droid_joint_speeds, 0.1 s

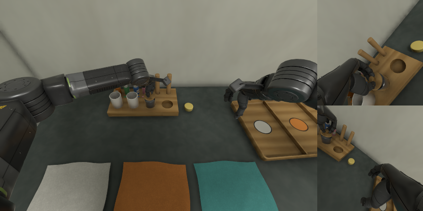R joints 92 66 -86 125 61 -73 60, 447 -244 203, -1 0 -100, 100 6 -1, 66, tips 15 7 124, 23 87 126, 6 87 125, -10 40 66, -22 39 59. L joints 83 25 -90 85 49 -65 55, 598 76 112, 2 8 -100, -98 20 -1, 9, tips 15 -35 124, 24 -60 125, 6 -58 125, -10 -43 56, -22 -42 51. Torso joints 300. Base. Head 3 46. Camera 90 3 590, 67 4 -74, 5 -100 0

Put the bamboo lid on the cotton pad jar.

[0.00, 0.00, 0.00, 0.00, 0.00, 0.00, 0.00, 0.32, 0.000, 0.000, 0.000, 0.000, 0.000, 0.000, 0.000, 0.000, 0.000, 0.000, 0.000, 0.000, 0.000, 0.000, 0.000, -0.04, 0.01, -0.01, 0.02, -0.05, 0.02, 0.03, 1.00, 0.000, 0.000, 0.000, 0.000, 0.000, 0.000, 0.000, 0.000, 0.000, 0.000, 0.000, 0.000, 0.000, 0.000, 0.000, 0.000, 0.000, 0.000, 0.00, 0.00, 0.00]
